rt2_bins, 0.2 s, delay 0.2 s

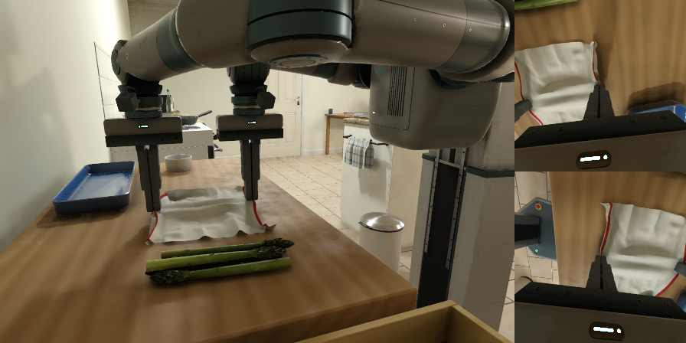R 490 126 32, 0 0 -100, 99 14 0, 2. L 683 166 34, 0 0 -100, 99 12 0, 2. Base. Camera 539 742 235, -10 -96 -24, -99 11 -2

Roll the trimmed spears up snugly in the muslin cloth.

0 125 127 128 128 128 128 253 131 128 128 128 128 128 255 128 128 128
